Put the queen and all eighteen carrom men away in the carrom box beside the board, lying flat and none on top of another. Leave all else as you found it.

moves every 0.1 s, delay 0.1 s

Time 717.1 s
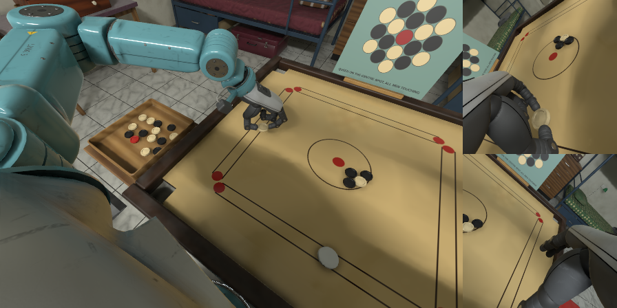C554 R601568263500600500567500574096t515488623i521606624m504606625e615553187 L516593340500600500402500483015t517474606i518433608m506455565e418537335

L446499512500482500500
L445499511500482500500
L445500510500482501500
L446500509500482501500
L446500508500482501500t501499499e465500456
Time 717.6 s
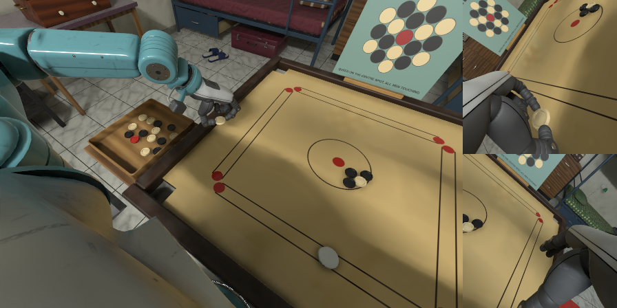C554 R601568263500600500567500574096t515488623i521606624m504606625e615553187 L488593345500600500413500452015t517474606i518433608m506455565e394536315

Re500500500 L445500508500483500500i500503499
L445501508499484500500m500501501e473501453
L445500507500484500500m500501502
L446503506500485501500
L446502507500487501500e486499457
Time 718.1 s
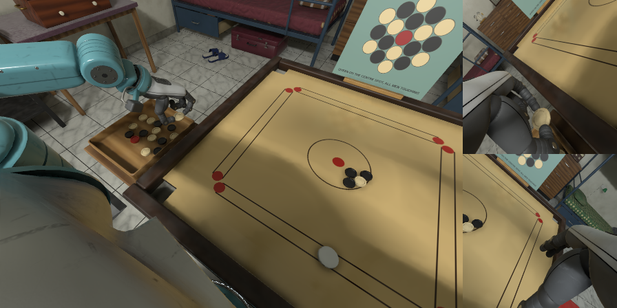C554 R601568263500600500567500574096t515488623i521606624m504606625e615553187 L459593349501600500431501427015t518475606i517433608m506456567e380535291

L445500506500488501500
L444502505500489500500
L444504505500491500500e495498466
L445505504500493501500
L445507503500495501500e499503476
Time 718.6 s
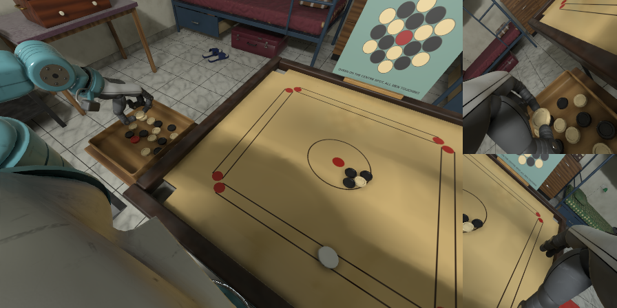C554 R601569263500600500567500574096t515488623i521606624m504606625e615553187 L429595352501600500447501415015t518475606i517433608m506456567e377535272

L449514503500496501500t499499500m500500501
L454524503500498500500
L465532501t499498499i500504498m500500499
L481537500e501517501
L494536500i501504499m500499498
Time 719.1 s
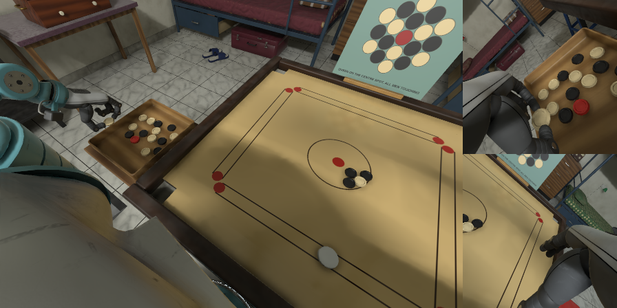C554 R601568263500600500567500574096t515488623i521606624m504606625e615553187 L406606353500600500451500413015t517474607i517433607m506456567e377541267

L499531500m500499498
L499523500t500499499
L500516500t500500499i500503499m500500501
L500510500
L500506500m500501502
